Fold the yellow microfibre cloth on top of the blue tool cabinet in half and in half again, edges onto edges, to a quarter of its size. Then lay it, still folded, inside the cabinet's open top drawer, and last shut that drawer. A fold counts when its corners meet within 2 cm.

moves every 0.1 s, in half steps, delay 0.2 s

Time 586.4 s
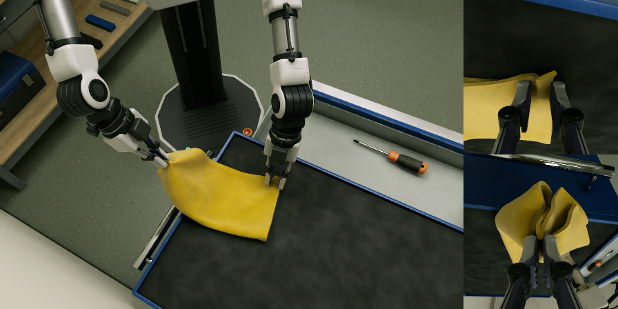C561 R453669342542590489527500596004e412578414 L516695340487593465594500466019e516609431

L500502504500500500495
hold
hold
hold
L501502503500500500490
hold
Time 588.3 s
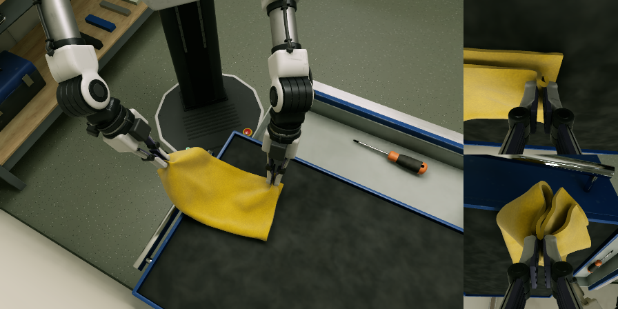C561 R453669342542590489527499596004e412578414 L514686338488593465594500467004e515607432

hold
hold
hold
hold
R508490498 L508484502497498501500
R516482493 L516466500497494501500
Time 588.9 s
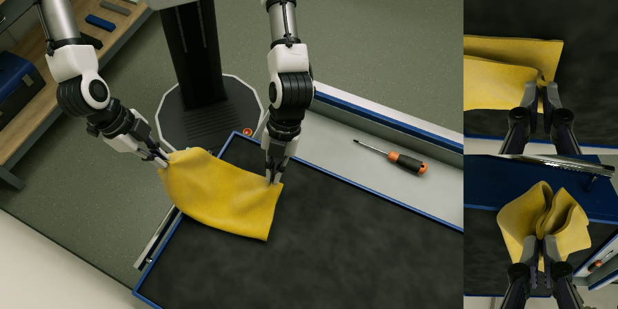C561 R453669342542590489527499596004e412578414 L514683337487593465594500466004e515606432

R524472486498502499500 L526448499495492501500
R528468484 L532438497494490503500
R530466480498502496500 L535432499492488502500
R530466480 L534432501493488500500
R529464482499502497500 L533432503495488501500
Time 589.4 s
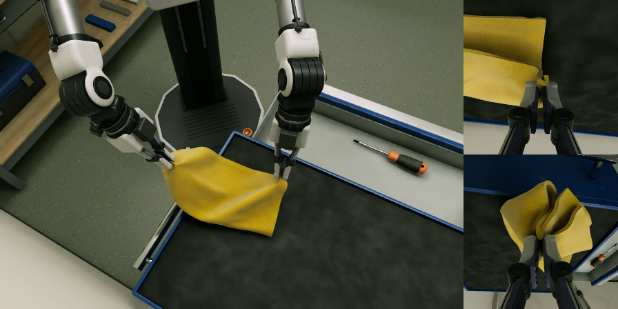C561 R457664339543590488528500596004e415579414 L519673336488591461596500472004e517601434

R528464484498504499500 L533432503495488501500
R530464485 L534434505495488501500
R531462486498504499500 L534434508495488501500
R530462487499504497500 L534432508496488500500
R530462487 L534432508496488500500
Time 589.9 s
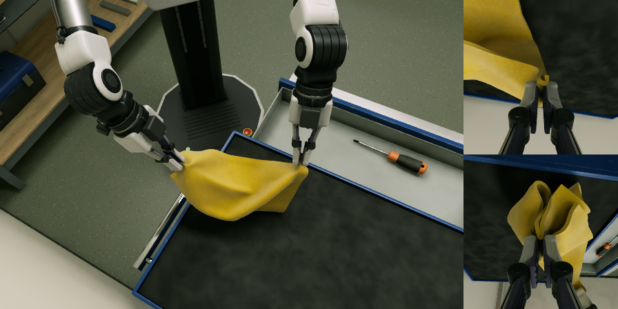C561 R465655333543589486530500595004e419581414 L527657336492589455598500482004e520593438

R530464487499502497500 L532434509496486500500
R530462487499504497500 L533434507495486501500
R530460487 L534432508495488501500
R532460488498504496500 L535434511496490500500
R534460489 L535434511496490500500
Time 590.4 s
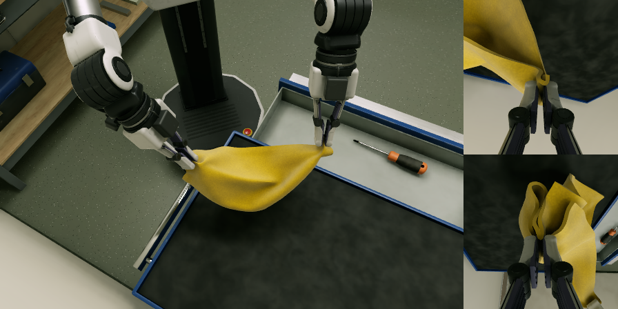C561 R472646330544588485533500594004e423584413 L536640337496587451600500493004e524586442

R536458489498504496500 L535434511496490500500
R536460489498504496500 L535434511496490500500
R535462490 L533436510494490499500
R527468493499502497500 L527450509496492500500
R518478497499502497500 L517468507497494501500
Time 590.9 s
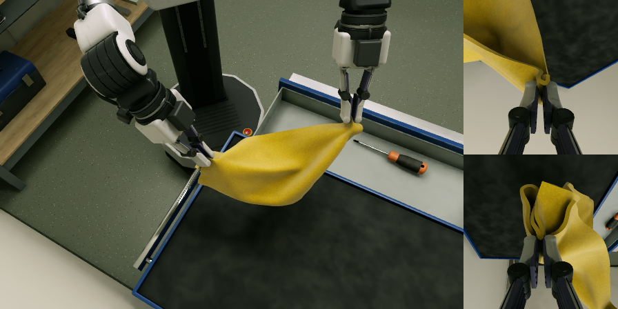C561 R481636326545587482536501593004e428589411 L545624339501585447600500501004e528582446

R507488500 L506482506
L501492505
R496498507
hold
hold
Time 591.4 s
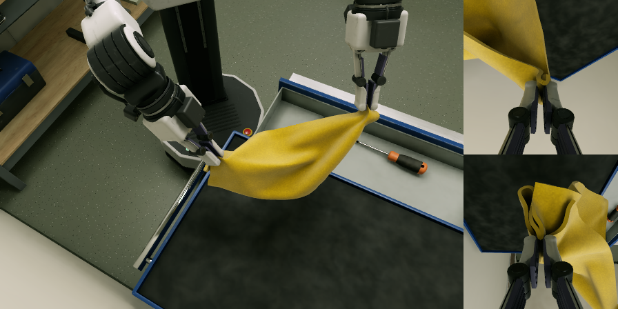C561 R485633324546587482537500593004e430596408 L548618339502584446600500505004e530581447

L498500503
L498500503
hold
R497502510 L495500504
R496502511
